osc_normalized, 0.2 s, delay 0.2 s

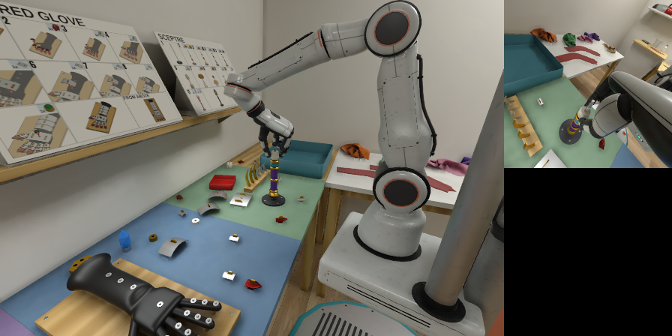R 484 -87 992, 15 -19 -97, -76 -65 0, 13, tips 22 43 176, 22 90 178, 9 64 89, -14 61 80, -31 59 72. Base. Camera 39 668 1281, 55 -75 -37, -81 -59 0

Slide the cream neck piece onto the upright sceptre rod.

[0.000, 0.000, 0.000, 0.000, 0.000, 0.000, 1.00, -0.006, -0.050, 0.013, -0.004, 0.049, 0.015, 0.000, 0.000, 0.000, 0.000, 0.000, 0.000, 0.000, 0.000, 0.000, 0.000, 0.000, 0.000]
